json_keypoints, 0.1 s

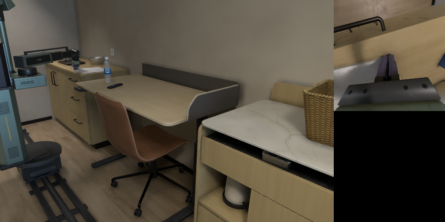R 608 412 445, 1 29 -96, 2 96 29, 4. Base. Camera -419 -2339 915, 61 72 -33, 76 -65 0
{"arm": {"points": [606.8, 377.5, 560.0, 608.0, 400.5, 441.6, 608.6, 423.6, 448.6]}, "base": [0.0, 0.0, 0.000]}

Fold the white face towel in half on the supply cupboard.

{"arm": {"points": [605.3, 331.6, 567.5, 607.1, 384.0, 459.1, 607.6, 401.6, 469.5]}, "base": [0.0, 0.1, 0.001]}
